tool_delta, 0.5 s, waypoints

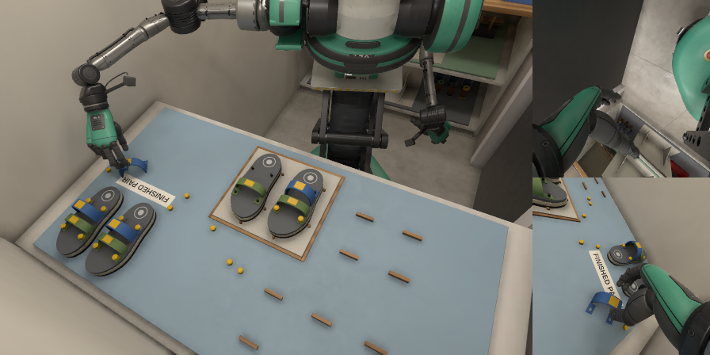R -468 661 573, 0 100 0, 17 0 -99, 43, tips 15 18 124, 24 76 125, 7 76 125, -10 40 66, -21 39 59. L 494 943 837, -5 61 79, -72 -57 39, 96, tips 15 12 123, 21 -106 124, 4 -106 125, -13 -107 122, -28 -104 102. Base. Camera 1596, -8 81 58, 99 10 0

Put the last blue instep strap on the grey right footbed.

R497498509500500500495t501505500i500497500m499497500r500501499l500500500 L500500500 B500500500
